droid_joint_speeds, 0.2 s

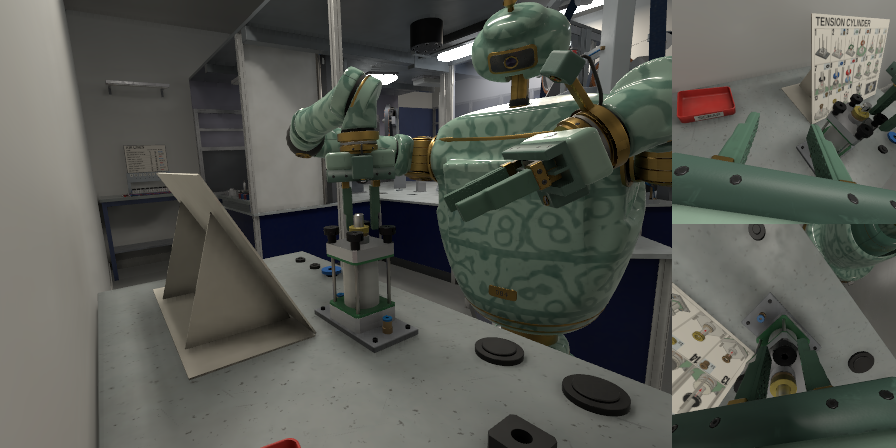R joints 116 32 -86 108 -116 119 164, 464 -111 1015, 0 1 -100, -79 61 1, 32. L joints 88 60 -64 128 82 -52 -139, 537 118 1070, 61 -66 -43, -74 -68 0, 56. Torso joints 236. Base. Camera 893 317 1125, -64 -74 -18, -75 66 -5

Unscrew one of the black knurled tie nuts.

[-0.01, 0.00, -0.01, -0.02, 0.00, -0.01, -0.01, 1.00, 0.00, -0.01, 0.00, -0.01, 0.00, 0.00, 0.00, 0.49, 0.000, 0.000, 0.000, 0.00]
